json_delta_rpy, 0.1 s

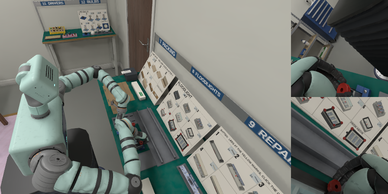R 478 -73 59, 0 1 -100, 95 -32 -1, 20, tips 11 23 104, 18 55 105, 3 55 105. L 379 80 58, 1 0 -100, 52 86 0, 18, tips 15 -24 104, 18 -54 105, 3 -56 105. Base. Camera 268 -572 920, 30 68 -67, 93 -38 4

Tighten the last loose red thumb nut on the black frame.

{"right": {"position": {"x": -0.8, "y": -0.3, "z": 0.1}, "rotation": {"roll": -0.1, "pitch": 0.5, "yaw": 11.0}, "grip": 0.28, "thumb": {"thumb_x": 0.1, "thumb_y": -1.5, "thumb_z": 0.1}, "index": {"index_x": -0.1, "index_y": 1.3, "index_z": 0.0}, "middle": {"middle_x": -0.1, "middle_y": 1.4, "middle_z": -0.5}}, "left": {"position": {"x": 0.5, "y": -0.1, "z": 0.0}, "rotation": {"roll": 0.0, "pitch": 0.0, "yaw": -10.4}, "grip": 0.03}}
